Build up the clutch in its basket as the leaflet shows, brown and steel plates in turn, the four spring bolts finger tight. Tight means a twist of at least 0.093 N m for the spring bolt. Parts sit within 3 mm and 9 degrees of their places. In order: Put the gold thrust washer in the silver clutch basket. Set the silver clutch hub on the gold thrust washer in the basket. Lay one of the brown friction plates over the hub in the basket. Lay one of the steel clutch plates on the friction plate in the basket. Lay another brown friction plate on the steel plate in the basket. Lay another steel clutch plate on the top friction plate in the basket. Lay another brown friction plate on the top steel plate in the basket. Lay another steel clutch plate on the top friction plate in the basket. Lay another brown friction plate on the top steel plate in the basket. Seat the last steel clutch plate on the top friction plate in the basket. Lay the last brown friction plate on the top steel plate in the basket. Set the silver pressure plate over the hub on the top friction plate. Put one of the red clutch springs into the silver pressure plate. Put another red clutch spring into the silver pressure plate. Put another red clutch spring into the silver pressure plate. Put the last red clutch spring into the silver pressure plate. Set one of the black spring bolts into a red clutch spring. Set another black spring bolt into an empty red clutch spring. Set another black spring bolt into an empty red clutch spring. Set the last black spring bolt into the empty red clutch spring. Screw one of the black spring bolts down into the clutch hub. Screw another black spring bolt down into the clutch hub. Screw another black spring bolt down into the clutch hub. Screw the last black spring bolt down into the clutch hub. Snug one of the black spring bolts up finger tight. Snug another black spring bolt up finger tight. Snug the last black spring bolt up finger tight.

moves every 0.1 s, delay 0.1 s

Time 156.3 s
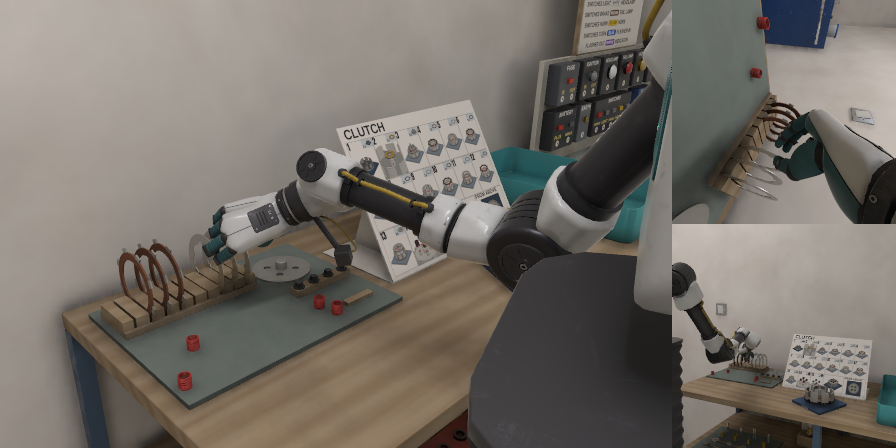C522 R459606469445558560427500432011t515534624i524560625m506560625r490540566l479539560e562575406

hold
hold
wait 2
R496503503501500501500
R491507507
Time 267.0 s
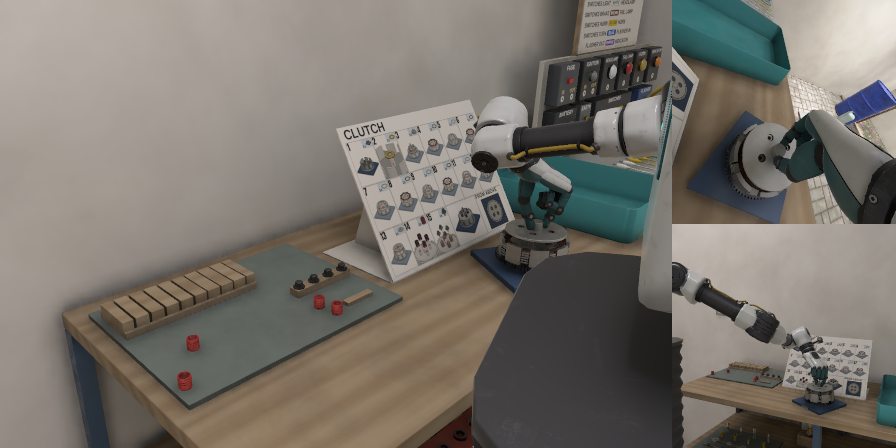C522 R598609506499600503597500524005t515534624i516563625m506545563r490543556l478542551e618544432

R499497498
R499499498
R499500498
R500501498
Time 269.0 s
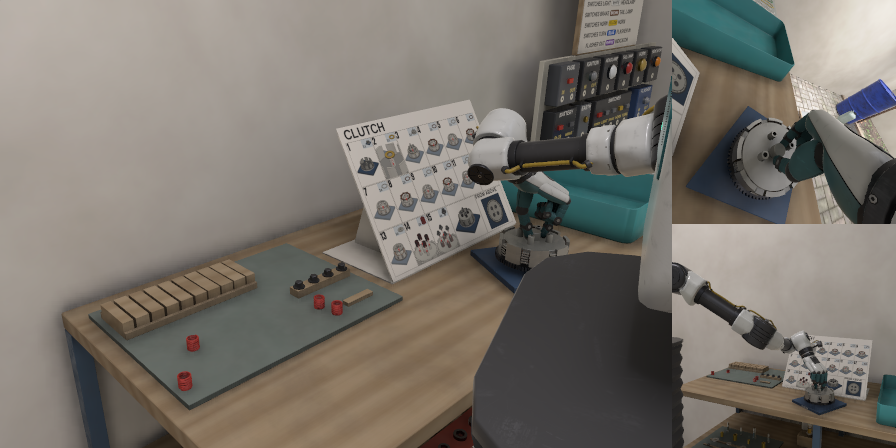C522 R597614506499600502597500524005t516534624i516563625m506545563r490543556l478542551e615549430

hold
R499502498
hold
R499501499499500499500
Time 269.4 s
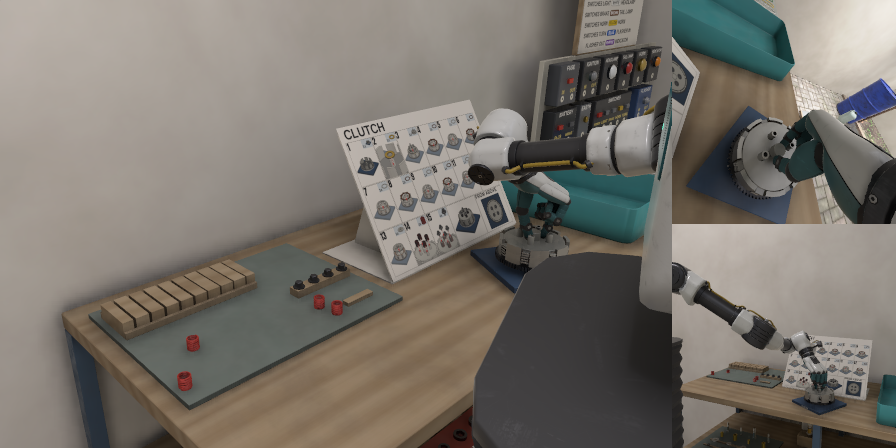C522 R597614506498600503597501524004t516534624i516563625m506545563r490543556l478542551e615550429

hold
R499501498500500499500
hold
R500498499
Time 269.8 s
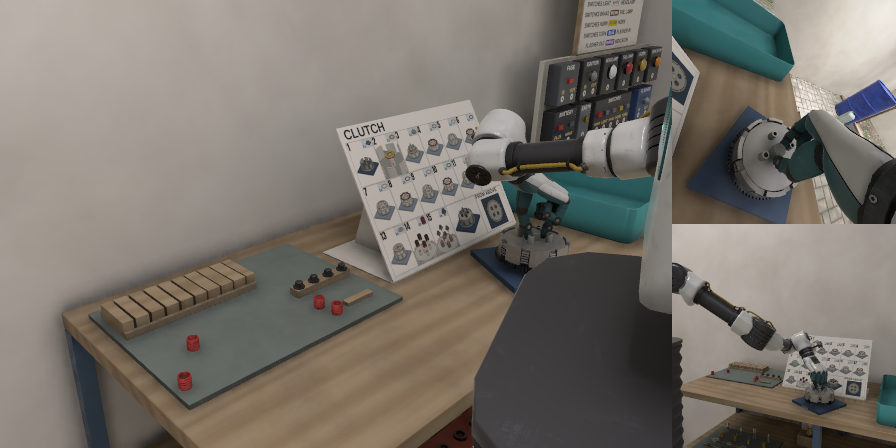C522 R597614506500600502597500524004t516535624i516563625m506545563r490543556l478542551e614551429

hold
hold
hold
hold
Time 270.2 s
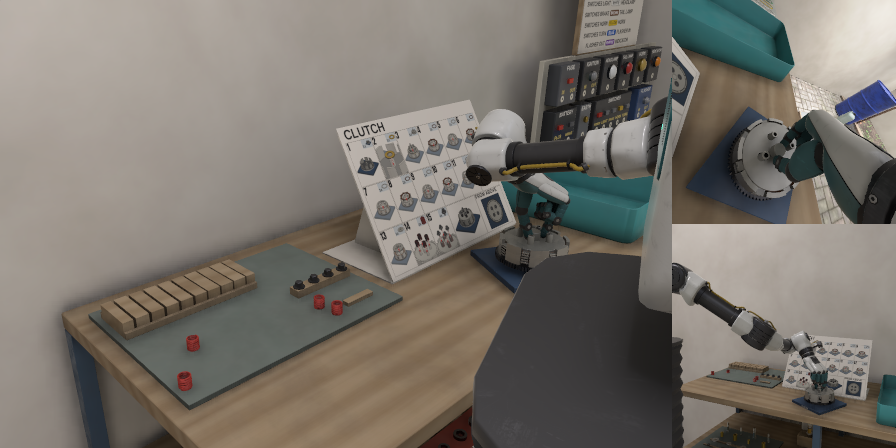C522 R597614506500600502597500524004t516535624i516563625m506545563r490543556l478542551e614550429

Rt504528488i505473488
Rt501511497i501489497
Rt500499500i500501500
Rt500497500i500503500
Rt500496500i500504500
Rt500492500i500506500m500501503r500499502l500499501
Rm500498507r500498506l501498505
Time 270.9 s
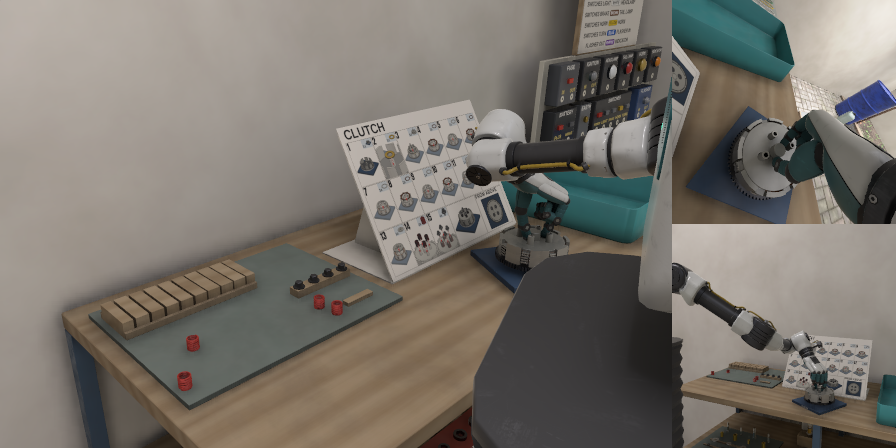C522 R597614506500600502597500524010t516531624i515566625m507545563r490543556l478542551e614550429

Rt500496500i500501500m500498507r500499505l500499504
Rm500498507r500499503l501498504
Rm500500502r500498503l501498503
Rm500500502r500498503l501499503
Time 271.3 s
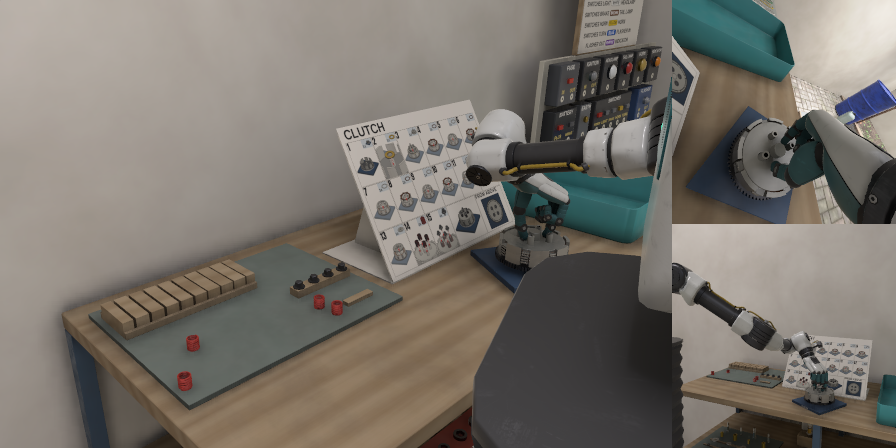C522 R597614506500600502597500524017t515525624i515570625m507543570r490541561l478540555e614550429

Rm500500502r500499503
hold
Rm500500502r500501501l500500501
R499493499r500501501l500500501
R497481498499499500500r500501501
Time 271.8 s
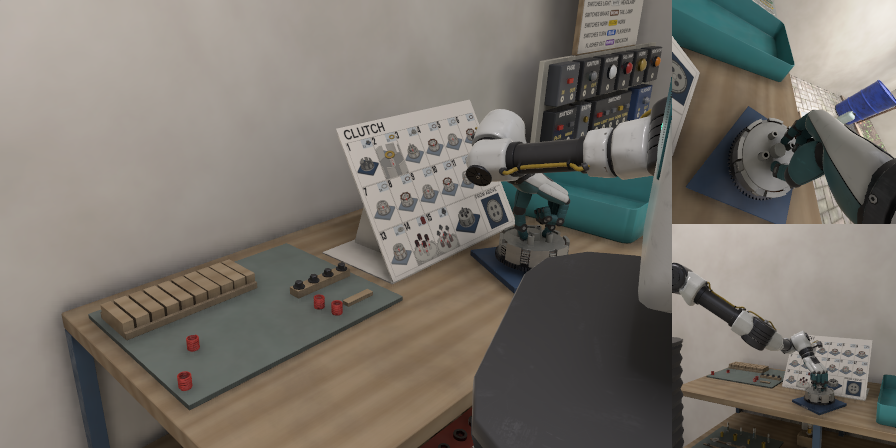C522 R597614506500600502597500524016t515525624i515569625m507543573r490539565l479539559e614550429

R488472494497492500500
R470472486493480500500
R453480477489469500500
R443488471487463500500
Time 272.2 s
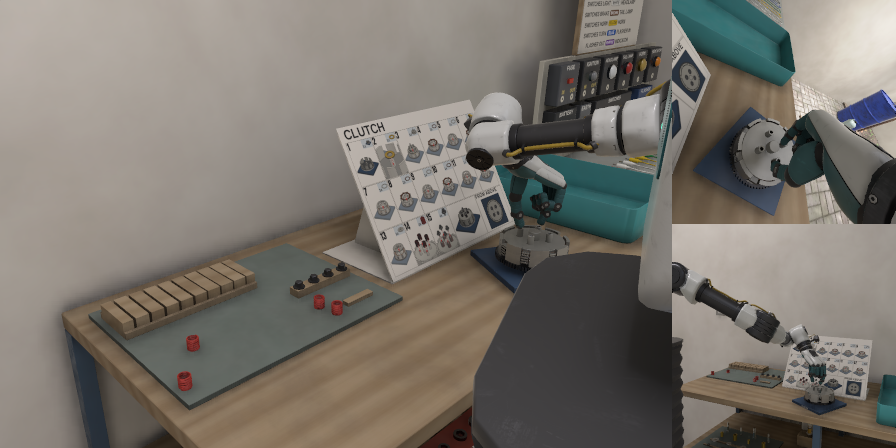C522 R592606504500600498593501536016t515525624i515569625m507543574r490540566l479539559e618543432

R440494468487461501500
R439498466488459502500
R440501466489459504500
R441503465490460505500
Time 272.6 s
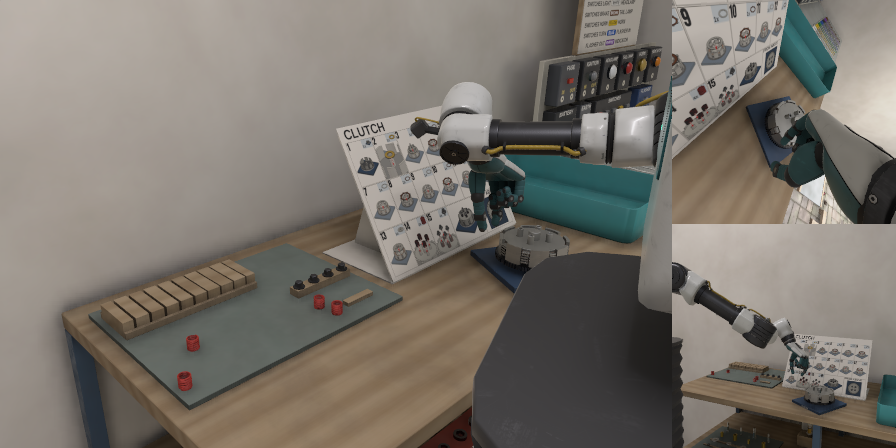C522 R568603491505598482562512578016t515525624i515569625m507543574r490540566l479539559e615550429

R440504465491461506500
R441504465492461507500
R440504464492460508500
R441505463493460507500
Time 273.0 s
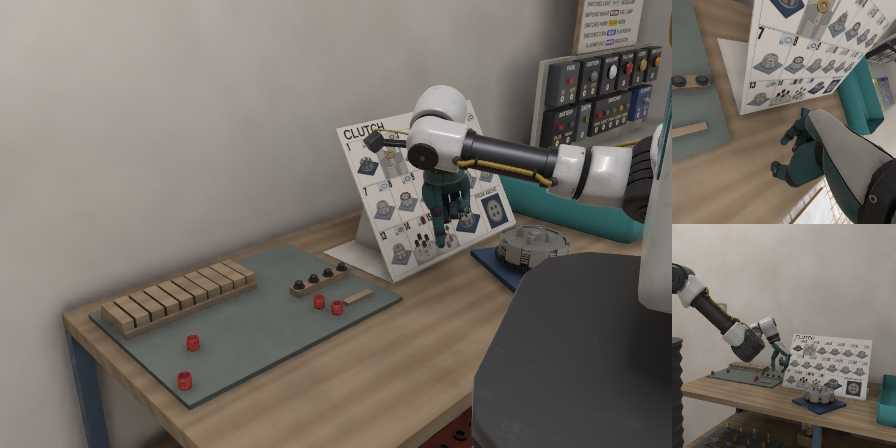C522 R545605477510596473510526596016t515525624i515569625m507543574r490540566l479539559e605564422

R440505462494460508500
R442504462495460508500
R443503462496460508500
R443504461497460508500
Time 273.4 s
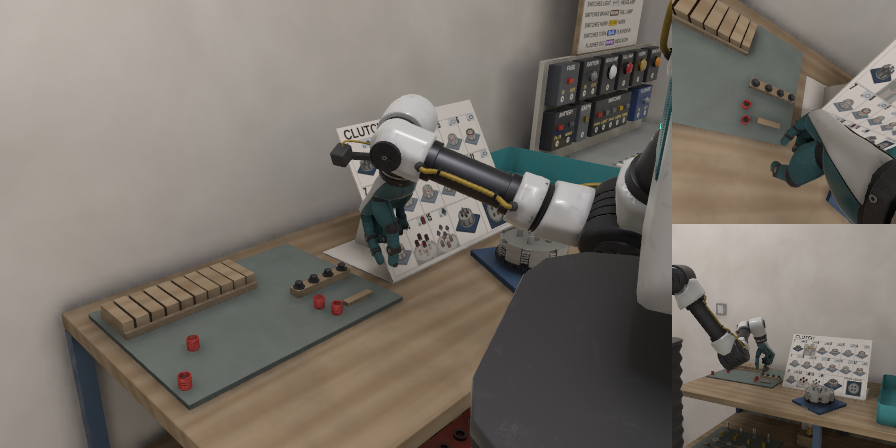C522 R521607462516595472456532584016t515525624i515569625m507543574r490540566l479539559e589574412

R444504461497460508500
R445503460498461508500
R445503460499461509500
R444503458500461510500
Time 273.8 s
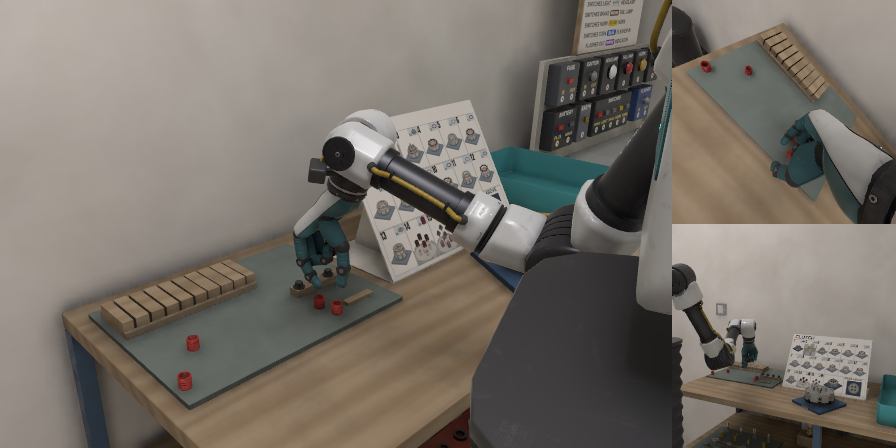C522 R498609447520595478415528545016t515525624i515569625m507543574r490540566l479539559e570579402

R446503459501462510500
R446503458502461511500
R447504459503462512500
R448503459504462513500
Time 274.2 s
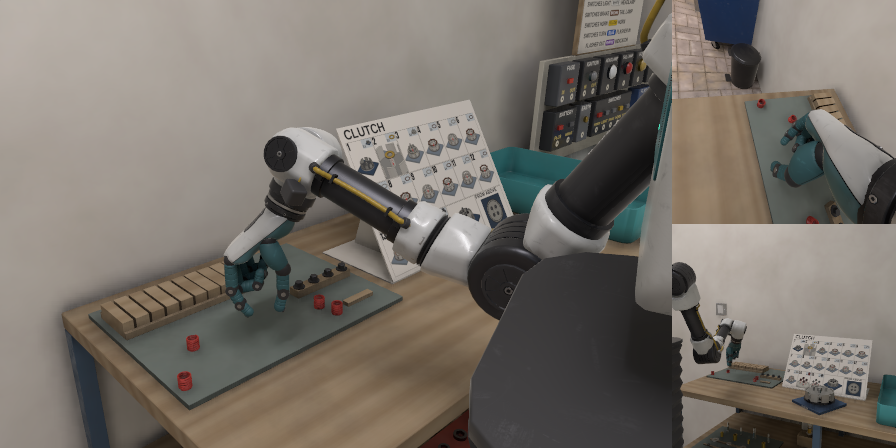C522 R475611431516598489401516494016t515525624i515569625m507543574r490540566l479539559e552577393

R455503463504466512500
R465506469503473510500
R476511478502481507500
R489515489501491504500
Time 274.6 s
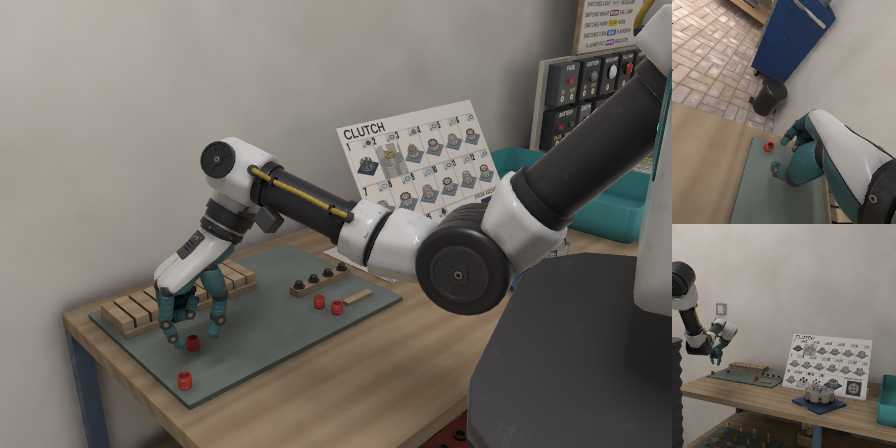C522 R456614417503600498414502449016t515525624i515569625m507543574r490540566l479539559e538571387

R498513496
R501507499
hold
hold
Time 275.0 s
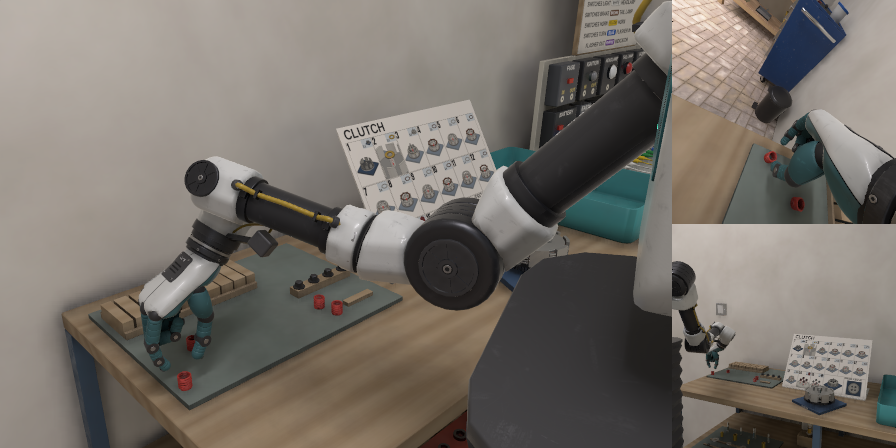C522 R453619415500600499418500442016t515525624i515569625m507543574r490540566l479539559e536569387

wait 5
R501499499
hold
R501499499
hold
hold
R501508499
R501516499501500500500
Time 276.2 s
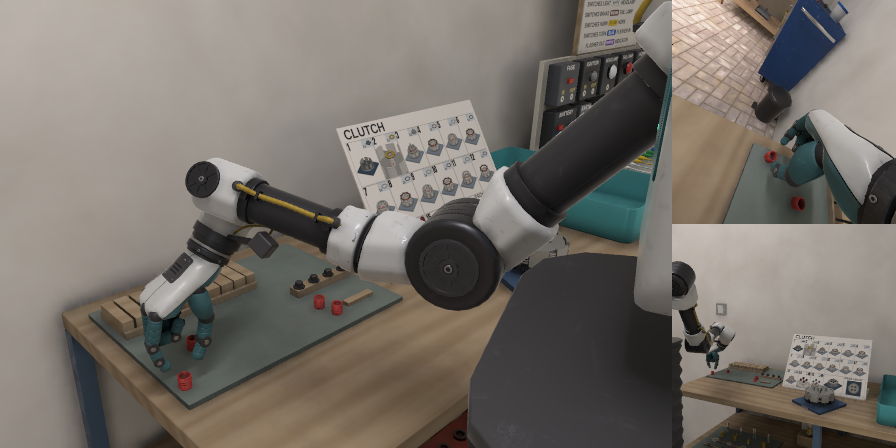C522 R453620415500600499418500443016t515525624i515569625m507543574r490540566l479539559e536569387

R501518499
R500513499
R500507499
hold
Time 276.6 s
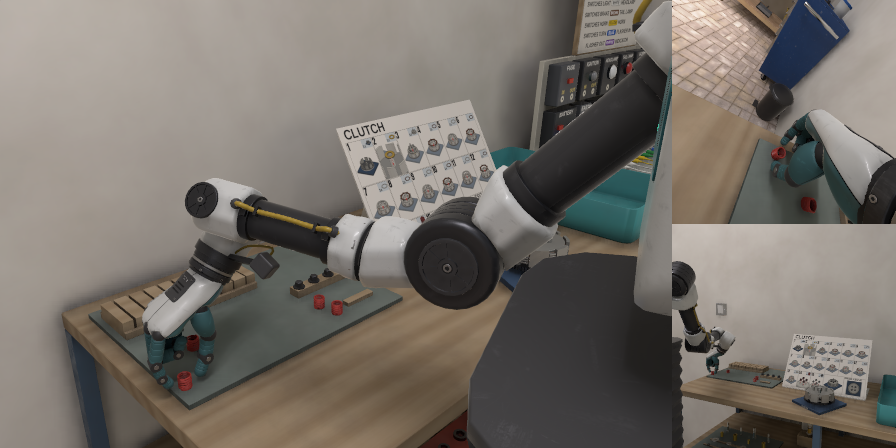C522 R453627415500600500418500443016t515525624i515569625m507543574r490540566l479539559e536569387

hold
hold
Rt500504500i500497500
hold
Ri500497500
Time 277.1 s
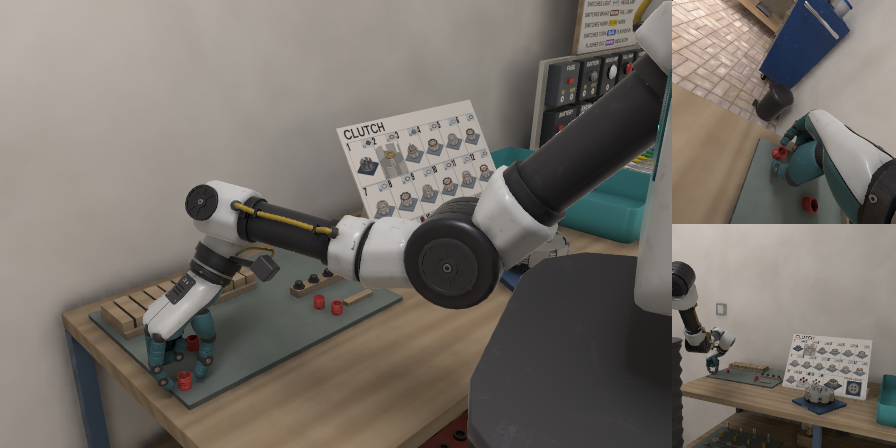C522 R453627415500600500418500443014t516527624i515568625m507543574r490540566l479539559e536569387

Rt500503500i500497500
Rt500503500i500497500
Ri500497500
Rt499503500i500497500
Rt499503500i500497500
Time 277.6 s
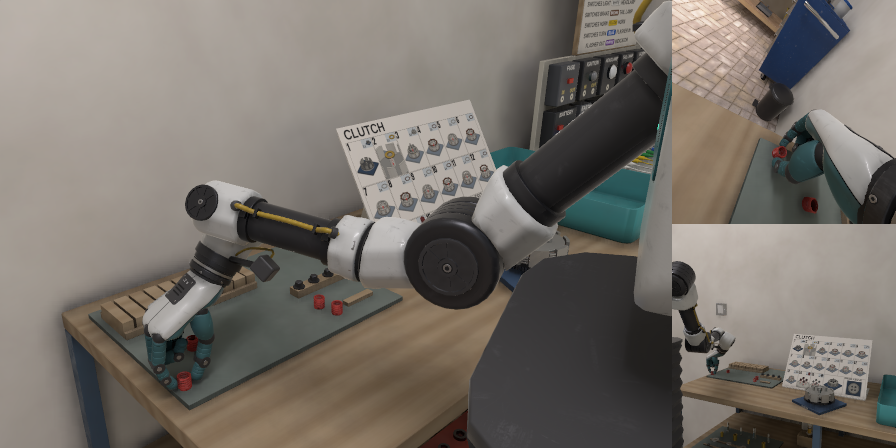C522 R453627415500600500418500443008t516531624i515564625m507543574r490540566l479539559e536569387

Rt500499500i500501500
Rt500503499i500497499m500501499
Rt501507498i501492498m500500497r500500497l500501498
Rt501510497i501490497l501500497
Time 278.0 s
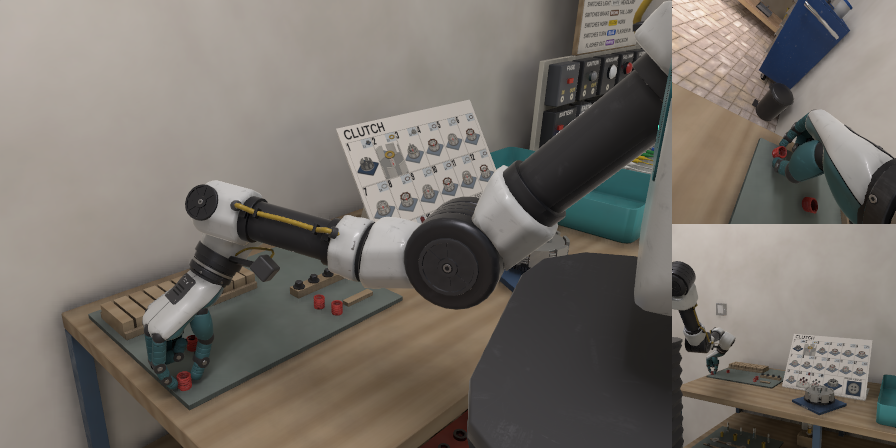C522 R453627415500600500418500443008t515531624i515564625m507543574r490540566l479539559e536569387

Rm500500497r500500497l501501497
R500496499t501510497i501491497m500500497r500500497l501501498
R500487499m500500497l501501498
R502477501500502499500m500500497r500500497l500500498
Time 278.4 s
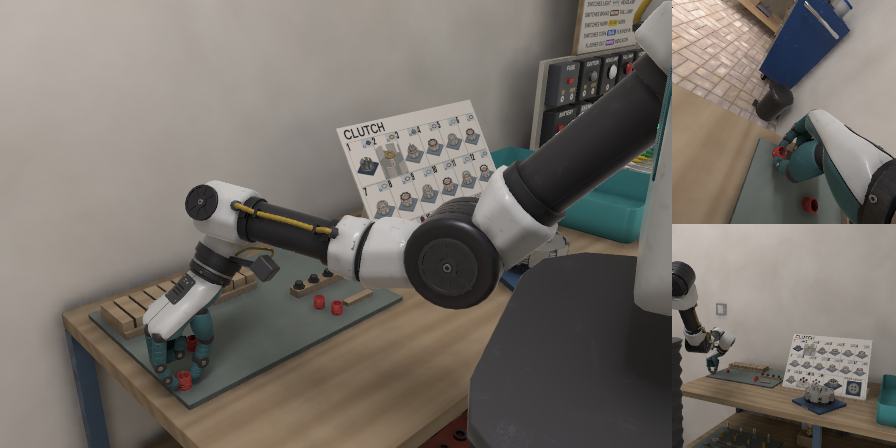C522 R453627415500600500418500443005t515533624i515562625m507544570r490540562l479540556e536569387

R514473510498510496500m500500497l500500498
R529475521497521492500m500500497r500501497l500500498
R543483532496531489500
R550490537495537487500m500500497r500501498l500501498
